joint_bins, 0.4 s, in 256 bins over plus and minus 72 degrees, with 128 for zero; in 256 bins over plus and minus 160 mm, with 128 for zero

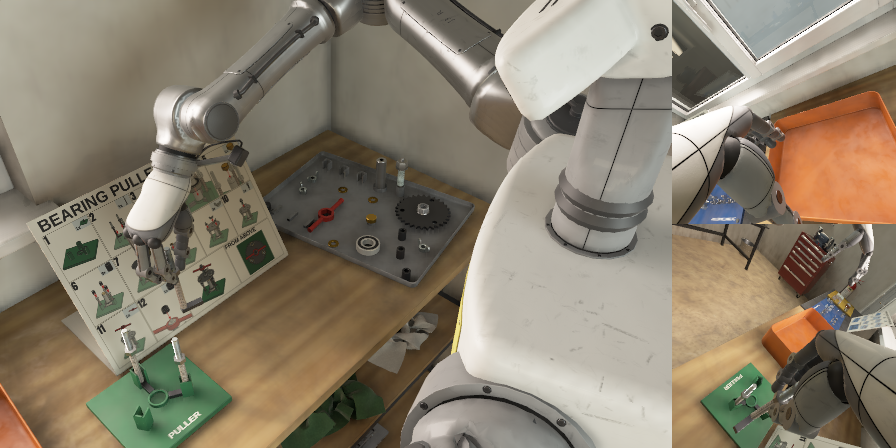R joints 97 57 -98 114 116 -34 -28, 576 -68 247, 0 0 -100, 2 100 0, 11, tips 16 35 133, 25 62 135, 6 62 135, -11 47 60. L joints 34 62 -12 127 53 -100 51, 596 375 342, 0 0 -100, -99 -11 0, 104, tips 9 10 133, 25 -112 135, 6 -113 135, -11 -113 131. Torso joints 782. Base. Camera 88 408 854, 33 -70 -63, -91 -42 0

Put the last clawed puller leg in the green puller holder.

123 108 144 109 141 107 102 0 128 128 128 128 128 128 128 128 128 128 128 128 128 128 128 128 128 128 128 255 128 128 128 128 128 128 128 128 128 128 128 128 128 128 128 128
